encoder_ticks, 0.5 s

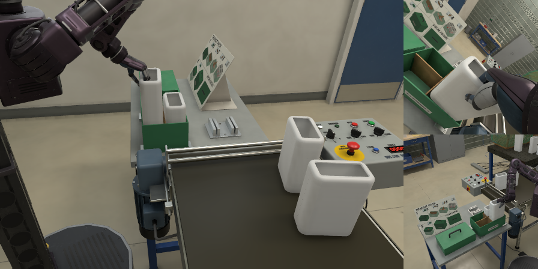R joints 122 -1 -126 128 71 -78 150, 394 16 170, 6 -4 -100, 94 -35 7, 0, tips 13 38 101, 14 48 104, 3 48 104, -10 46 103, -23 52 91. Torso joints 718. Base. Camera -29 -946 621, 50 68 -54, 82 -58 3
3435,2031,615,3506,2858,1165,3750,0,13,38,101,14,48,104,3,48,104,-10,46,103,-23,52,91,718,0,0,2048

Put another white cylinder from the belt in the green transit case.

3286,2011,562,3462,2732,1125,3764,0,15,61,87,17,31,96,4,41,100,-10,44,101,-23,52,91,716,0,0,2048
